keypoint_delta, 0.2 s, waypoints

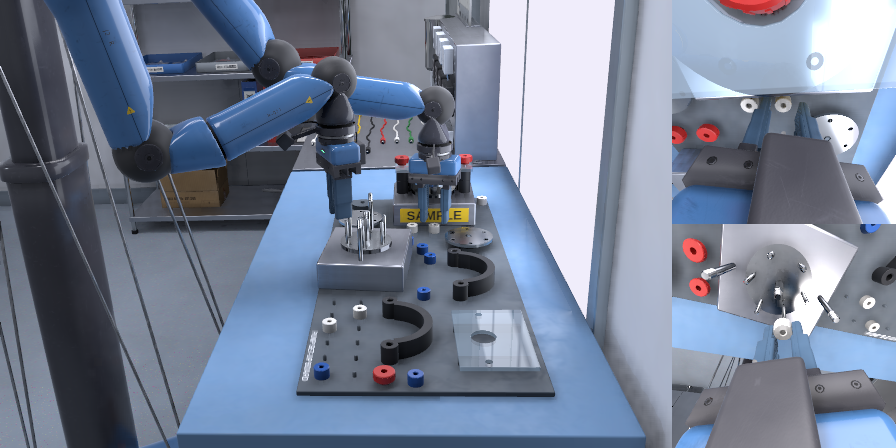R -13 426 1156, 0 100 0, 33 0 -94, 21. L 174 516 1338, 0 100 0, 94 0 -34, 32. Base. Camera 560, -2 37 93, 100 5 0

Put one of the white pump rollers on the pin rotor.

R500512500503499493498499507 L499513500500499499500499499 B500500500
